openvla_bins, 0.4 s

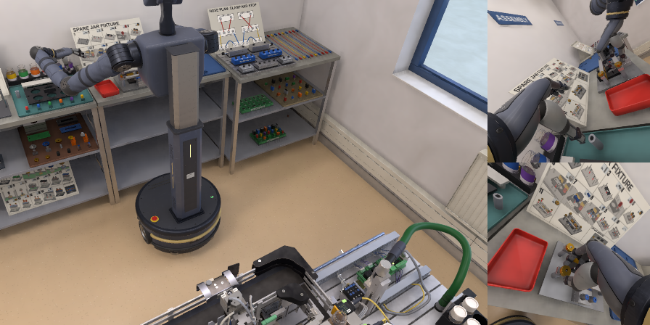R -698 -506 2270, -8 75 66, -41 -62 67, 8, tips 8 31 124, 21 63 126, 7 45 69, -10 42 62, -21 41 55. L -939 -555 2217, 26 42 87, -60 78 -20, 96, tips 15 12 123, 21 -106 124, 4 -106 125, -13 -107 122, -28 -104 102. Base. Camera 1247, 8 -75 -65

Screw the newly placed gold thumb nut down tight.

128 128 128 128 128 128 0 127 119 130 125 137 130 128 128 128 128 128 128 128 128 128 128 128 128 128 128 128 255 128 128 128 128 128 128 128 128 128 128 128 128 128 128 128 128 128 128
